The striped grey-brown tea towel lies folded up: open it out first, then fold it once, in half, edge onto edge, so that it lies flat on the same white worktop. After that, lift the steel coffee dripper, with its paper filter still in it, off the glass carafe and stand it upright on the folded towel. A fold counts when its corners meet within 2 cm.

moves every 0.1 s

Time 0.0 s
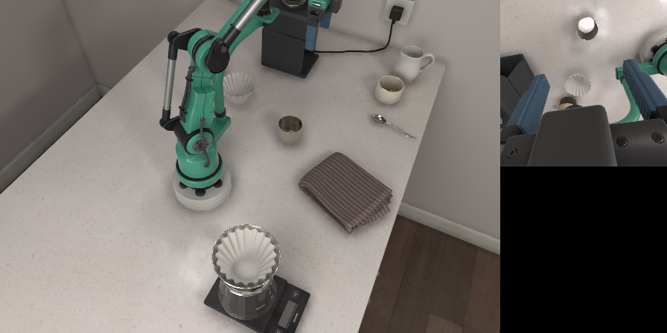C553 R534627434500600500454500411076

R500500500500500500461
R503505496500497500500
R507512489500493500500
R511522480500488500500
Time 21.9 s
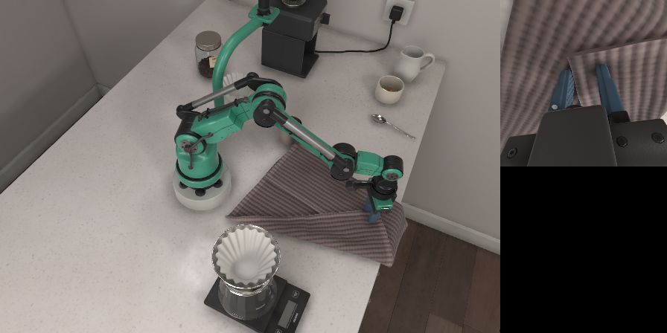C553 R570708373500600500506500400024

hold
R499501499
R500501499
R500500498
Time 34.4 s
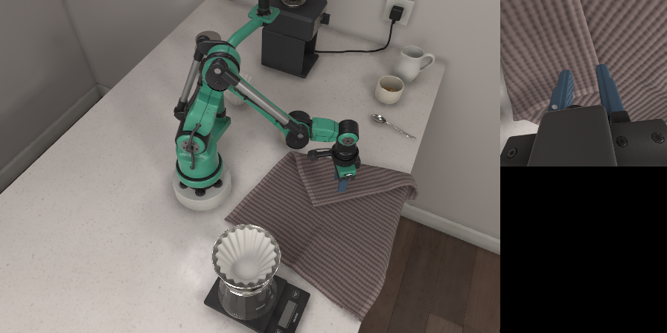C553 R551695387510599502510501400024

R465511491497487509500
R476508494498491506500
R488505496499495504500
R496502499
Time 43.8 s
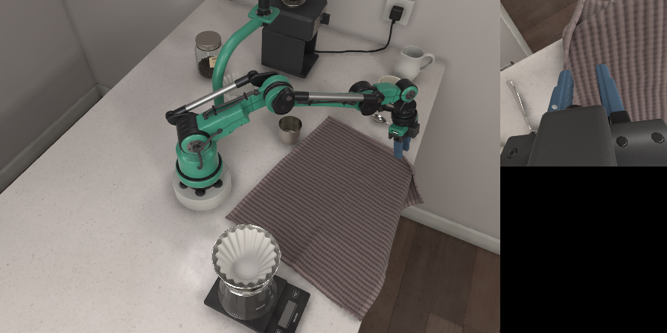C553 R594697411518597485431501427024

R486498481512500513500
R489498485510500511500
R492498490507500508500
R495499495504500504500
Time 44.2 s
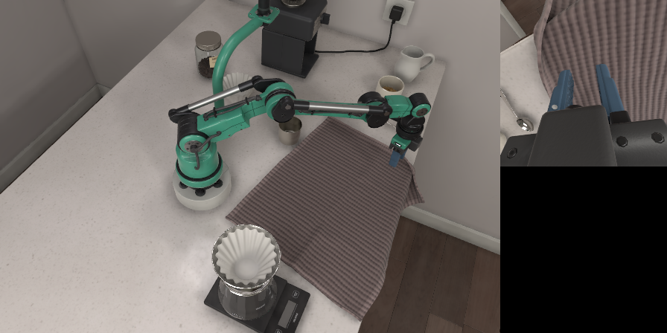C553 R589696405504600498431502427024

hold
hold
hold
R497500492499504500500
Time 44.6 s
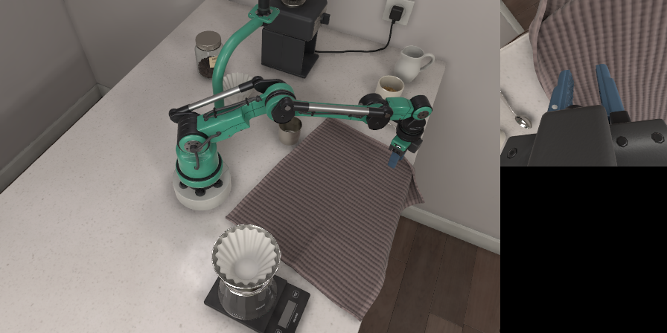C553 R588696404502600501431502428024

R493500483499509500500
R489500473500514500500
R486500468501517501500
R484500463500519501500
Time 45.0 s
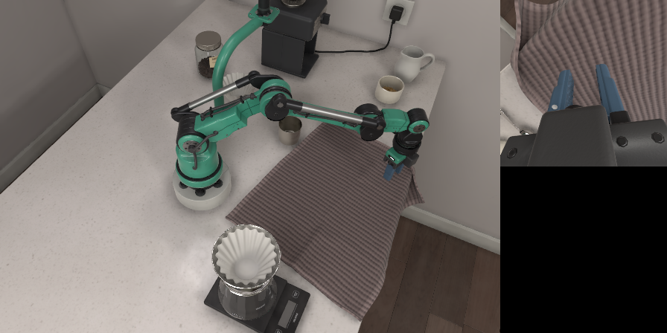C553 R583696393501600500418501443024

R484500462500519500500
R484500463500519500500
R485500466500519500500
R485500466500519501500
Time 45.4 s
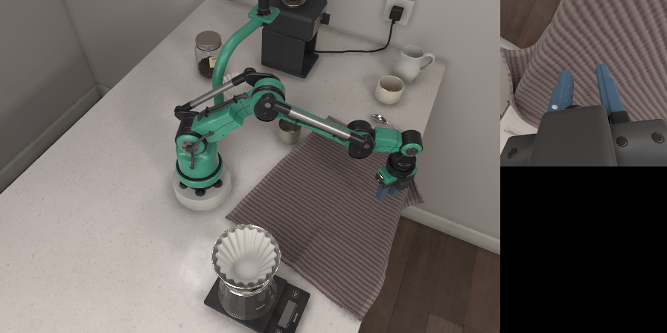C553 R577696378502600500405502468024

R485500465500520501500
R485500465500519500500
R485500464500520500500
R485500464500519500500
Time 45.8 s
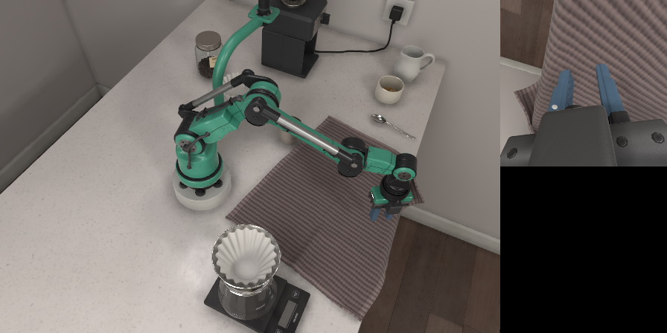C553 R571696365501600500400501492024

R485500465500519501500
R484500465500519501500
R485500465500519500500
R485501466500519500500
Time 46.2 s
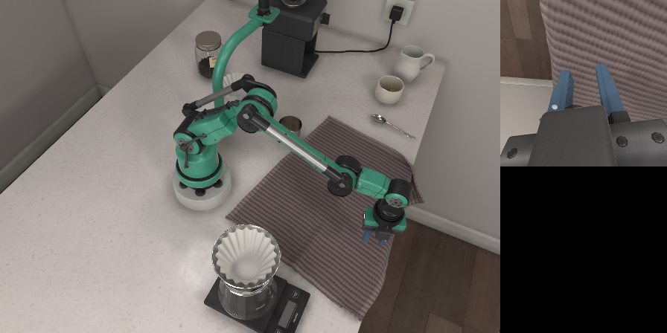C553 R564696349501600500403501523024

R485501465500520500500
R484502464500519501500
R484503463500519501500
R484504462500519500500
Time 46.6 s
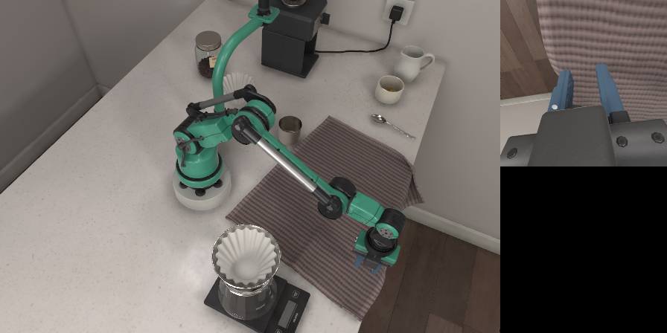C553 R558697336500600500411500546024

R485504464499519500500
R488504472499515500500
R491503480500511500500
R496501490
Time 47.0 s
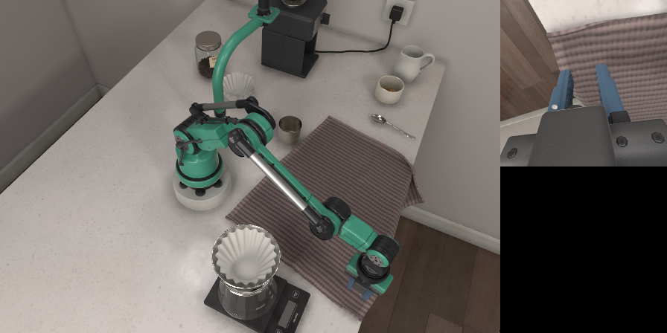C553 R552698324500600500423500564024

R499500497
hold
hold
R500509495
R501518491500501500500
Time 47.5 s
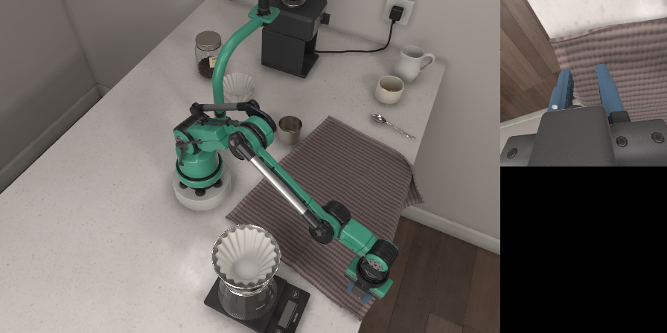C553 R552700322500600500424500565024

R501522490
R501520493
R500517496
R500514498
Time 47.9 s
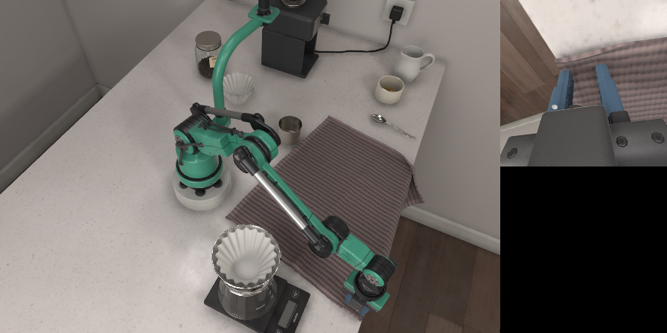C553 R552708319500600500425500566024

R499508500
R499503501500500500476
R499501501
R499501501
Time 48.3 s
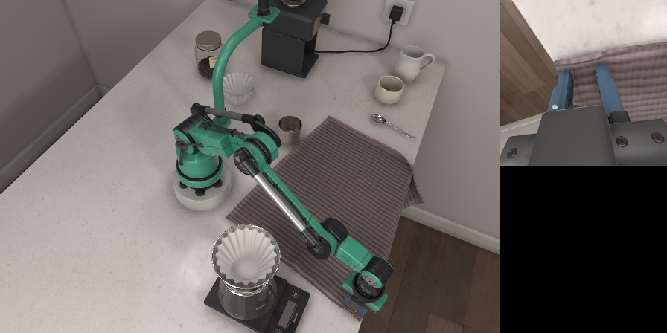C553 R552710319500600500425500566024

hold
R499501501
R498501501
hold
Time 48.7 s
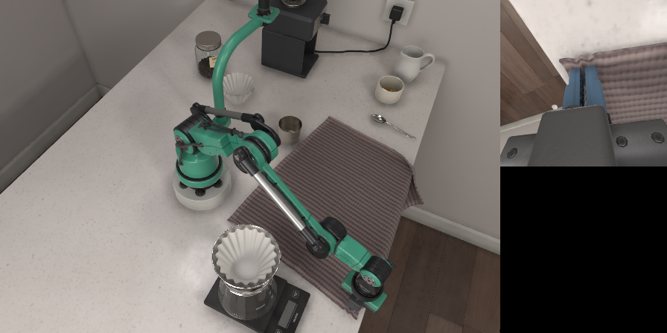C553 R551709320500600500425500566003

R499501501
R498498502
R496481504
R494465506500500501500
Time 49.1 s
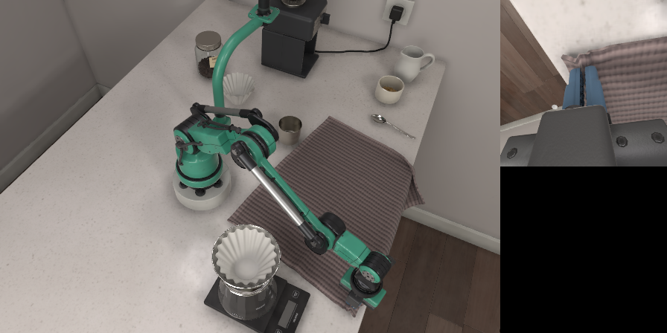C553 R551707321500600500425500566003

R496470505
hold
hold
R500500500
hold
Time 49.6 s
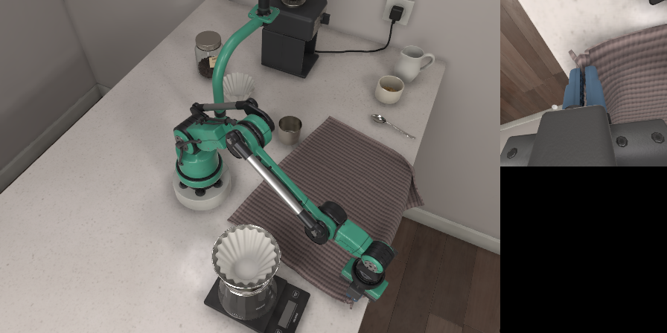C553 R550699322499600500425499566003

R498495502
R494486506
R487476513501500500500
R481470519502500501500
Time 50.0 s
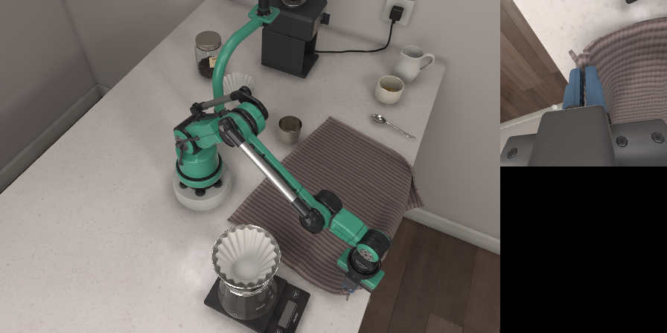C553 R546692326499600501425499566003

R475469524
R471472528502500502500
R467478530502500502500
R465484531502500502500
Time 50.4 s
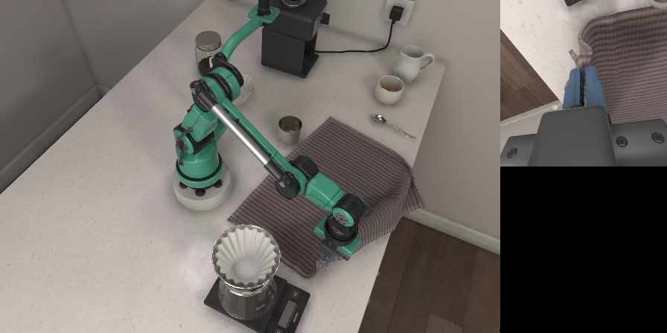C553 R536682336498600503425496566003

R462490531502500502500
R461496530502500502500
R460501530503500502500
R460506530503500502500
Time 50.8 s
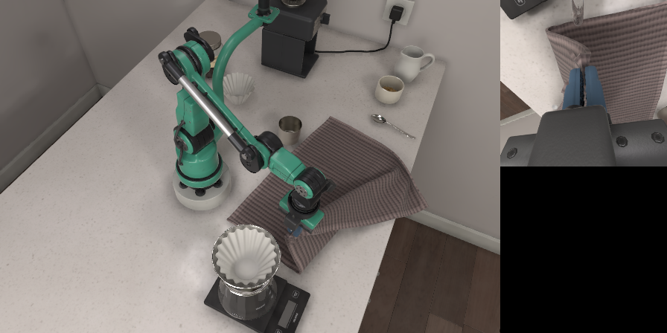C553 R518681350495600506425492565003

R460510528502500502500
R461515526502500502500
R463520524502500502500
R464526522502500502500
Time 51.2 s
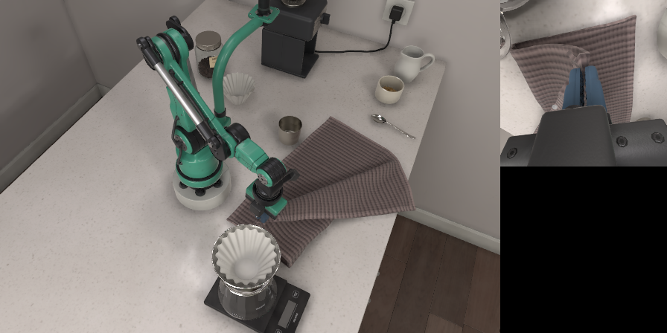C553 R504686360494599509425489565003

R469530518502500502500
R475535514
R482534510
R488529507500500501500
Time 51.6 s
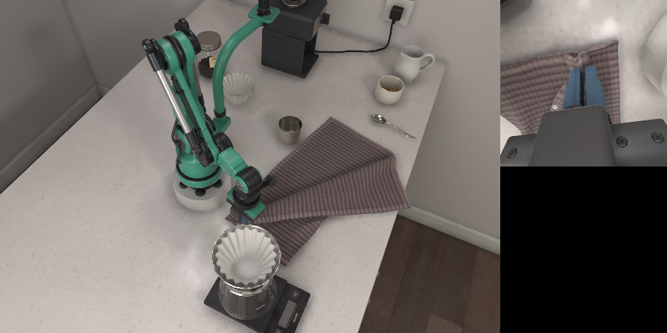C553 R493701367492599510425487565003

R494521504500500501521
R498511502
hold
hold
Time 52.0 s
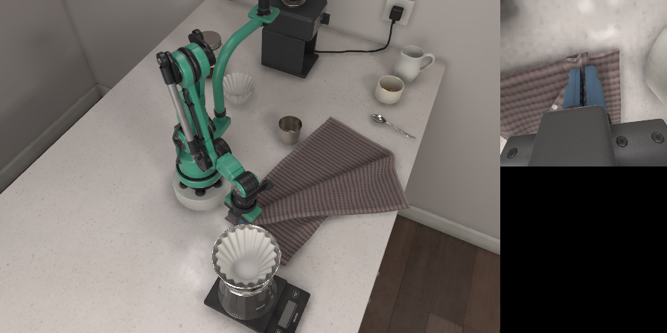C553 R492706367491599510425487565003

hold
hold
hold
hold
R497489503501500500500
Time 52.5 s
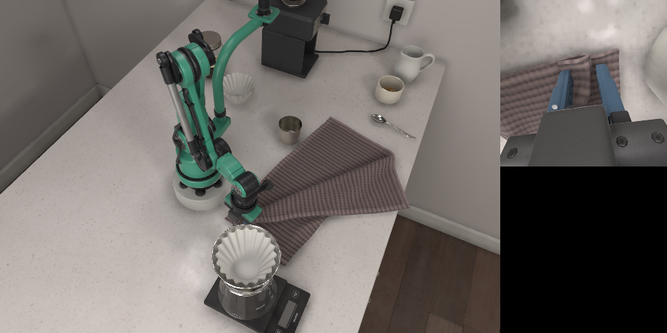C553 R492705367491599510425487565024

R494479506501500501500
R508475509501502501500
R530476510499504500500
R547480510498506499500
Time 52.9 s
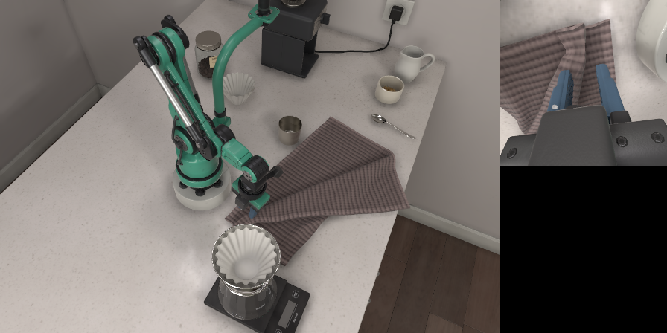C553 R496696370491599511427486567024

R554484510498506499500
R557489510498507498500
R558493510498507498500
R559497509498507498500
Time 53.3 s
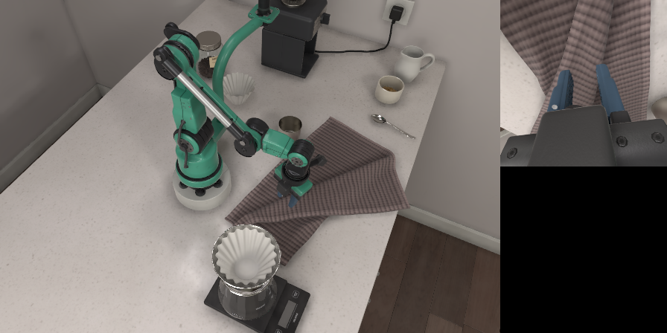C553 R519691374493599509433489574024

R558499509498507498500
R559500509498507498500
R558501509498507498500
R558502509497507498500
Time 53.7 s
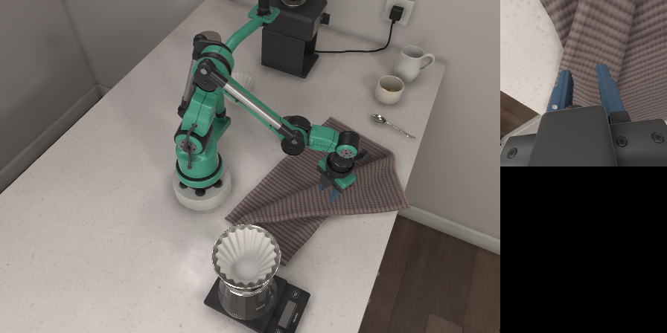C553 R545690378496600506441493581024

R559504509497507498500
R559507509498507498500
R557510509498506498500
R557513509498506498500
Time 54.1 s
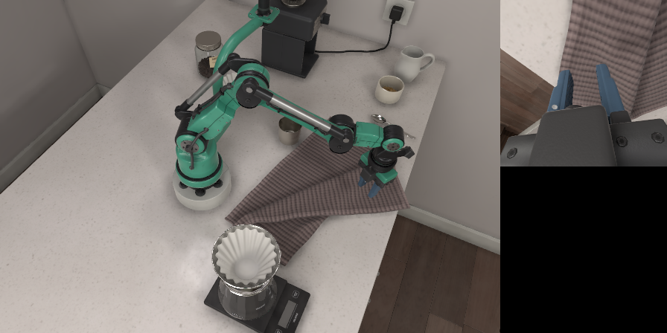C553 R569693382498600503449497586024

R555516508498506498500
R546515506498506498500
R533512504498504499500
R519508502499502499500
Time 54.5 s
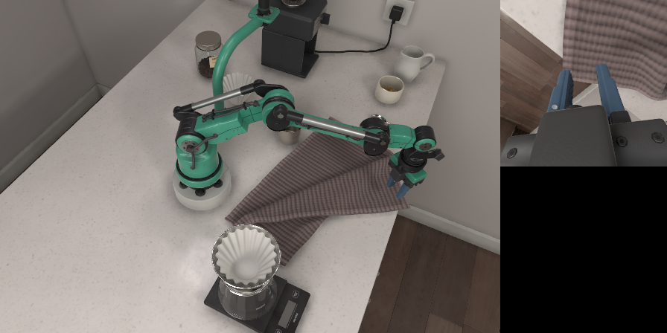C553 R585698384499600500455500589024

R508504501
hold
hold
R500508500500507500500
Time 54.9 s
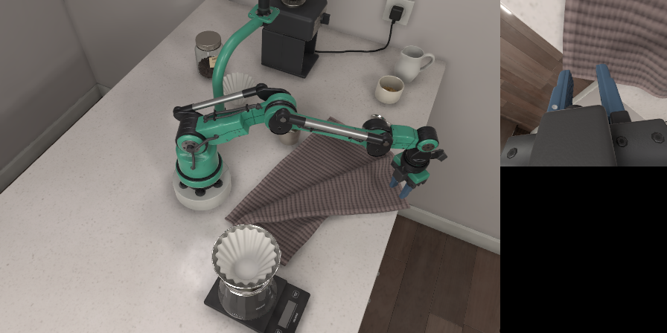C553 R586698384500600500456500590024

R501516501500514500500
R501520501500515500500
R501519501500512500500
R501518501500507500500
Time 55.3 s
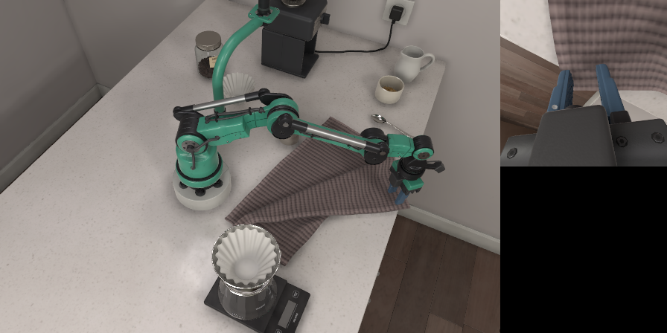C553 R587706385500600500474500596024

R500517501
R500511501
R500503501500500500476
R499501501
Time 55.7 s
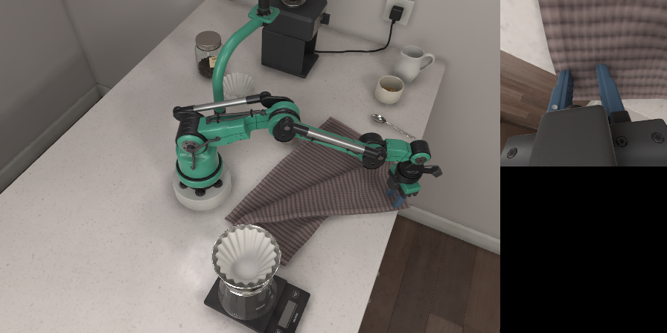C553 R587710385500600500475500597024

R499501501
R499501501
R499501502
hold
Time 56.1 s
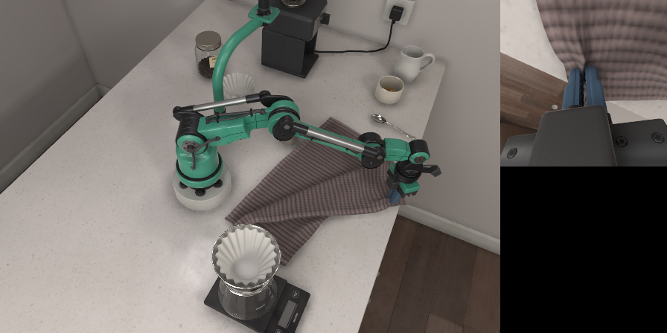C553 R586710385500600500475500597004

hold
R499501501
R499497502
R497480505500499500500
R496465507
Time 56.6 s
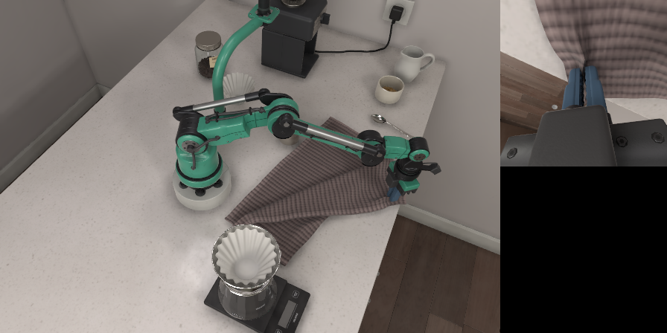C553 R586707387500600500474500597004

R497471505500499500500
R499487503
R500498501
hold
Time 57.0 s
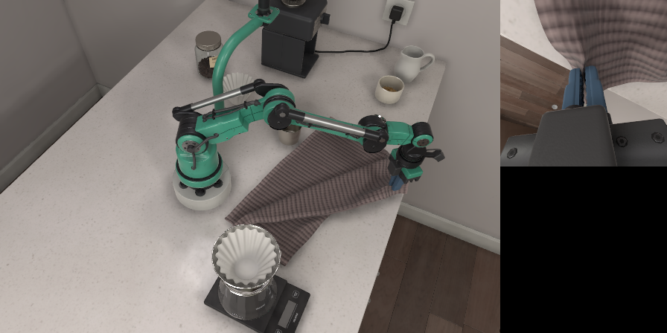C553 R585699388500600500474500596004

hold
R497491505500498500500
R494481511500497500500
R490472519500495500500
R486468526500494500500
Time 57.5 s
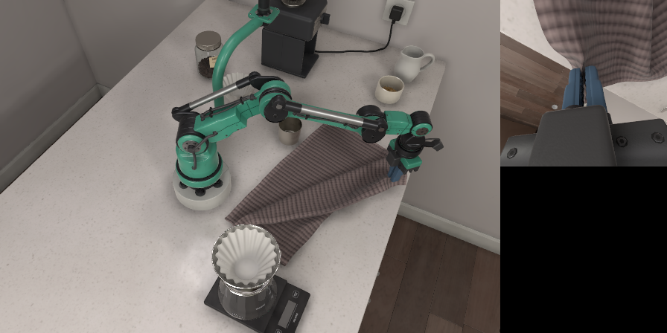C553 R584694391500600500471500596004

R482470534500492500500
R480476538500491500500
R478483541500490500500
R477490542500490501500
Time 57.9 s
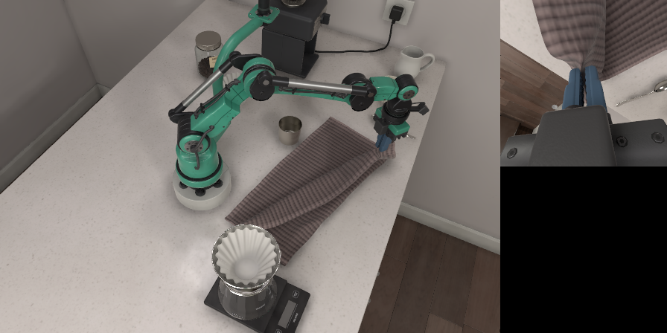C553 R575682407501600500458501591004

R477497542500490501500
R477503543501489500500
R478510542501489500500
R479516541500490500500
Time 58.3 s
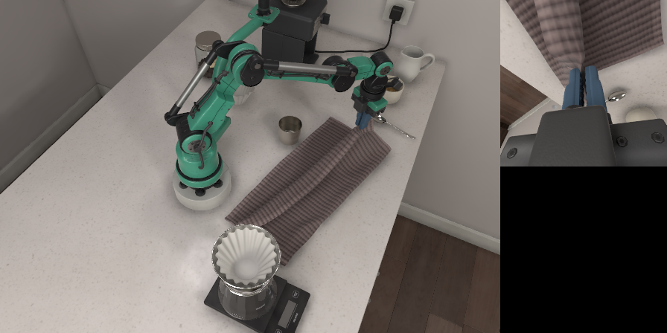C553 R566683425500600500445500584004

R479524539500491500500
R482529534500492500500
R485535528500493501500
R488538521500495501500
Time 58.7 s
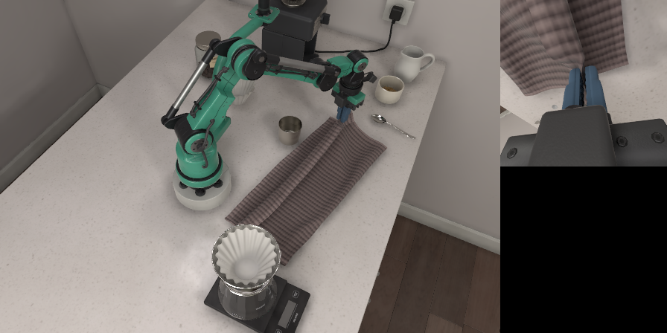C553 R559693438500600499437501577004

R492535514501497500500
R496526507501498500520
R499513502
hold
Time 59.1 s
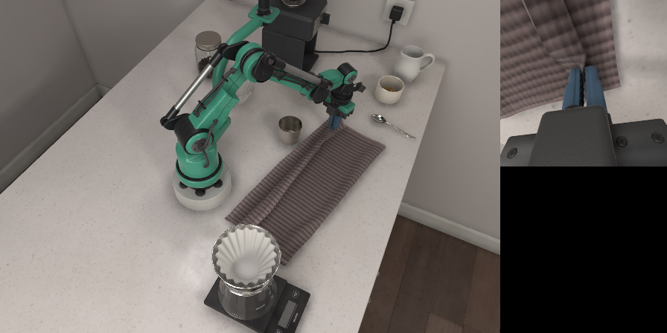C553 R557706443500600500434500575004

hold
hold
hold
hold
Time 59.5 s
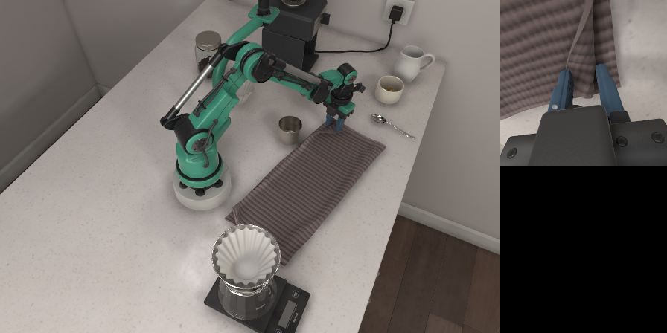C553 R557706443500600500434500575024

hold
hold
hold
hold
R497490506
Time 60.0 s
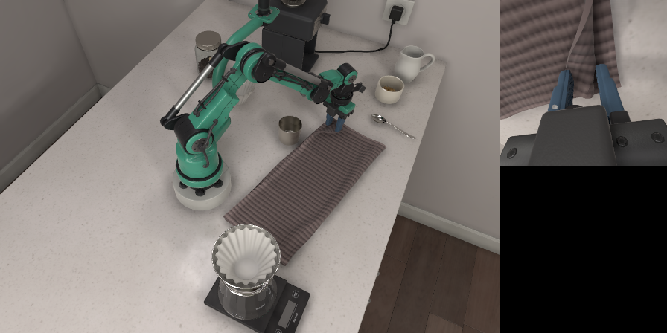C553 R557705443500600500434500575024

R494478509500499500506
R489469500500495502500
R486466485501491504500
R484467469501487506500
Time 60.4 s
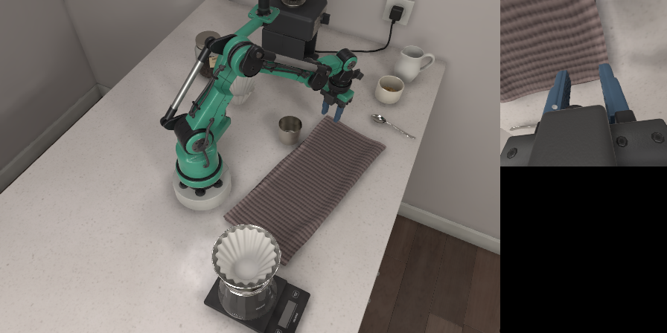C553 R552693441496600501427497569030

R484470459501484507500
R484473454502483507500
R484473452502482508500
R484474453501483508500
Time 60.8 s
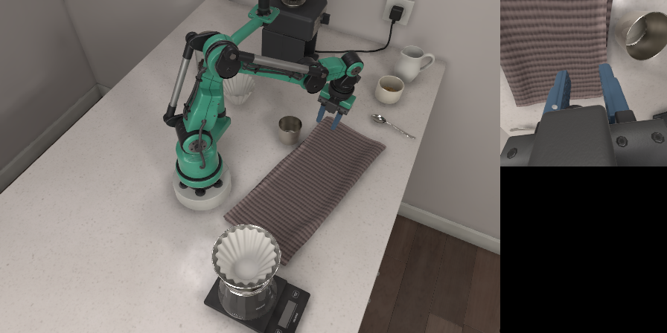C553 R545681422486599501414487549030

R483474452501482508500
R483474451501482508500
R484475451501482508500
R484477450501483507500
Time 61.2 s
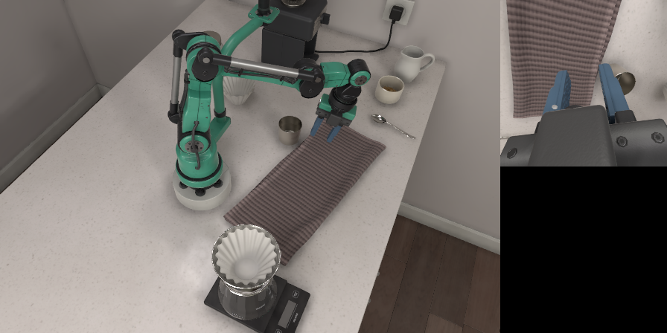C553 R538671402475597499406476526030

R484480453501485506500
R489487469501490504500
hold
hold
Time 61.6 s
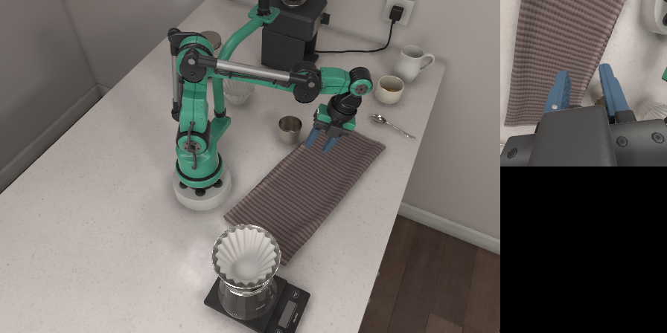C553 R534666392471596497405471515030

R501500501
R500499499
R499494495500496502500
R497488490501491504500
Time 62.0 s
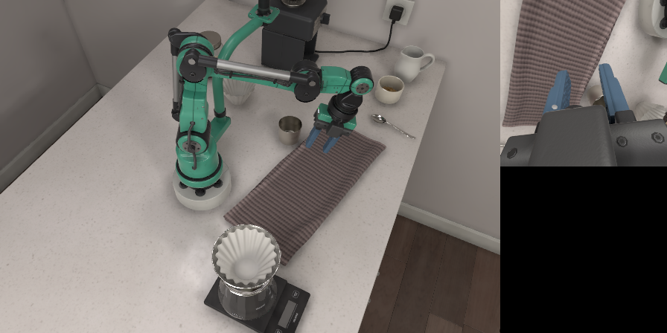C553 R534665391469595496405470511030

R494481483501487506500
R491476474501484507500
R488477462501483507500
R484480452502484507500
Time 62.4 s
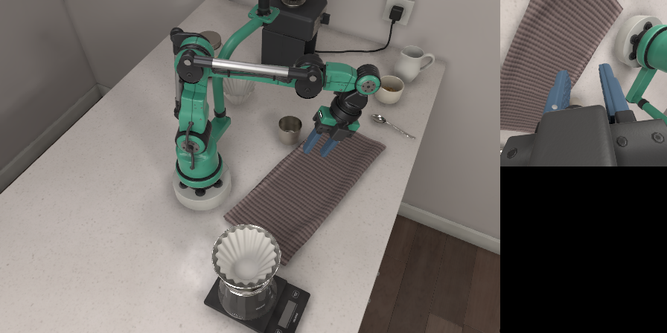C553 R529656378462592490408461490030

R482484446501488506500
R482487445501490504500
R483490445500492504500
R483491444500492503500
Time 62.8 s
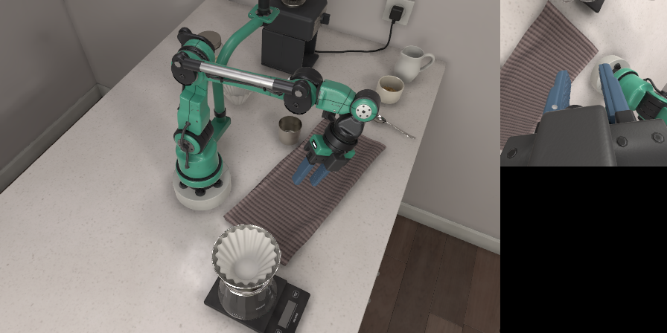C553 R522651356458590487413456477030

R483492444500493503500
R483492445500493503500
R486493456500494503500
R491496470500495502500
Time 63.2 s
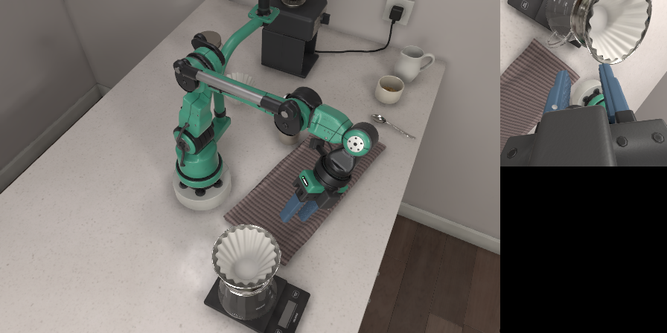C553 R515647337456588484418453469030

R496498483
hold
R500500499
hold
R499503500
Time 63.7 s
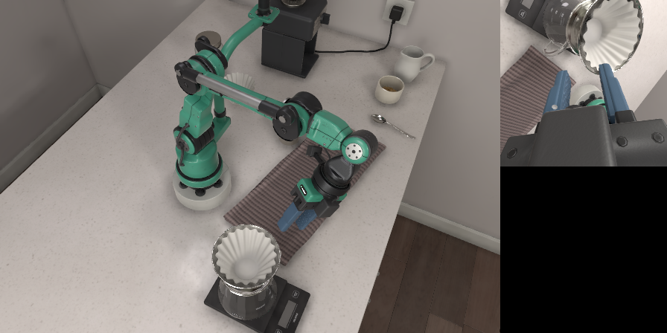C553 R514647334456588483418452468030

R493515498
R487527495
R484532493
R485529494
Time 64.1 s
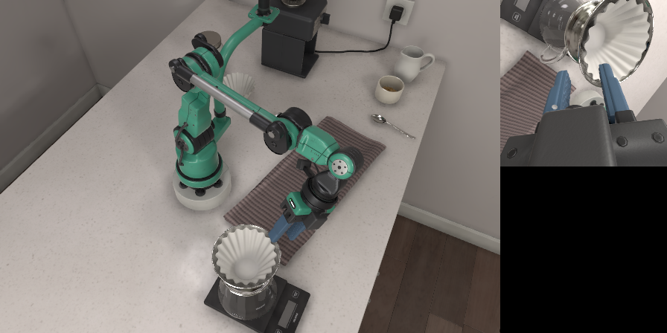C553 R510656332456588483418452468030

R487525495
R490521496
R494512498
R498504499
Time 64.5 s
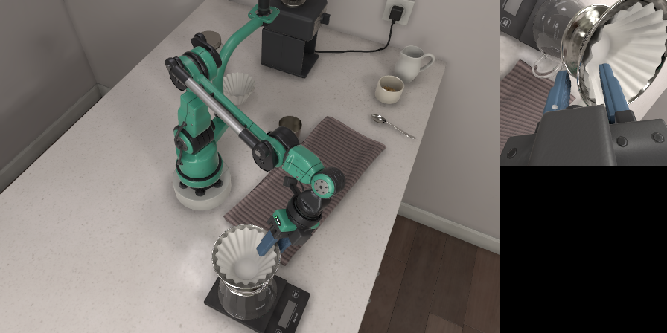C553 R506665331456588483418452468030

hold
R500500500500500500470
hold
hold
hold
